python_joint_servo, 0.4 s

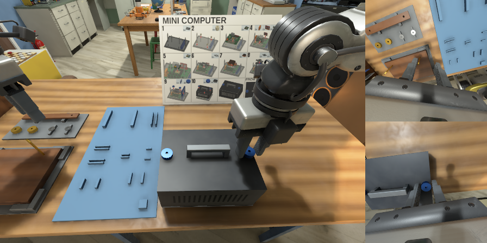R joints 116 52 -102 135 -73 85 79, 294 -165 103, 0 0 -100, 3 -100 0, 30. L joints 120 63 -107 106 -74 96 8, 409 300 147, 0 0 -100, -57 -82 0, 44. Torso joints 380. Base. Head -6 45. Camera 121 -8 371, 71 -7 -70, -10 -100 0
right.servo_j([2.017, 0.909, -1.778, 2.363, -1.273, 1.489, 1.378])
right.gripper.move(0.030)
left.servo_j([2.098, 1.091, -1.867, 1.853, -1.294, 1.680, 0.134])
left.gripper.move(0.044)
torso.move(0.380)
base.move(0.000, 0.000, 0.000)
head.move(-0.098, 0.778)

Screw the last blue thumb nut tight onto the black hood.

right.servo_j([1.951, 0.914, -1.709, 2.365, -1.294, 1.528, 0.548])
left.servo_j([2.097, 1.091, -1.867, 1.853, -1.294, 1.680, 0.134])
